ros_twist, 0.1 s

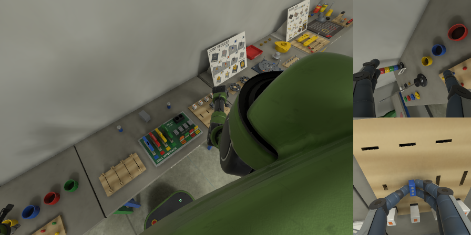R 459 -669 35, 17 6 -98, -2 100 5, 7, tips 0 -12 145, 12 12 147, -12 12 146. L 473 510 248, 63 47 -62, -50 -37 -78, 126, tips 0 75 145, 12 -74 147, -12 -74 147. Base. Head -37 57. Camera 89 -43 927, 43 -33 -84, -60 -80 0

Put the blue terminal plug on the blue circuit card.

right_twist: {linear: {x: 0.002, y: 0.085, z: 0.093}, angular: {x: 0.00, y: 0.00, z: 0.00}}
right_gripper: {position: 0.000}
right_thumb: {thumb_x: 0.000, thumb_y: 0.034, thumb_z: -0.028}
right_index: {index_x: 0.000, index_y: -0.029, index_z: -0.019}
right_middle: {middle_x: 0.000, middle_y: -0.034, middle_z: -0.020}
left_twist: {linear: {x: 0.000, y: 0.000, z: 0.000}, angular: {x: 0.00, y: 0.00, z: 0.00}}
left_gripper: {position: 0.126}
left_thumb: {thumb_x: 0.000, thumb_y: 0.000, thumb_z: 0.000}
left_index: {index_x: 0.000, index_y: 0.000, index_z: 0.000}
left_middle: {middle_x: 0.000, middle_y: 0.000, middle_z: 0.000}
cmd_vel: {linear: {x: 0.000, y: 0.000}, angular: {z: 0.00}}
head: {pan: 0.00, tilt: 0.00}
